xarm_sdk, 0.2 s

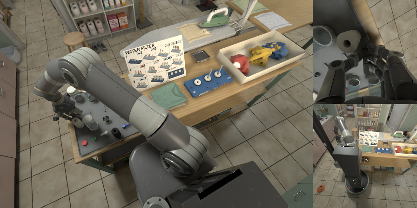R 592 413 57, 0 0 -100, 55 84 0, 10, tips 0 -18 176, 30 16 178, 0 15 178, -30 16 178. Base. Head -26 60. Camera 0 127 894, 45 -22 -87, -44 -90 0
arm.set_servo_cartesian([592.0, 412.9, 57.3, 179.9, 0.1, 146.8])
arm.set_gripper_position(55)
arm.move_thumb(0.0, -17.8, 175.7)
arm.move_index(30.3, 15.6, 177.9)
arm.move_middle(0.0, 15.5, 178.2)
arm.move_ring(-30.3, 16.1, 177.9)
base.move(0.0, 0.0, 0.0)
head.move(-26.0, 59.9)

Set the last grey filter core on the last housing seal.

arm.set_servo_cartesian([592.2, 413.2, 61.1, 179.9, 0.1, 146.8])
arm.set_gripper_position(0)
arm.move_thumb(0.0, -12.9, 173.7)
arm.move_index(30.3, 13.1, 176.9)
arm.move_middle(0.0, 12.6, 177.2)
arm.move_ring(-30.3, 13.6, 176.9)
base.move(0.1, 0.0, 0.0)
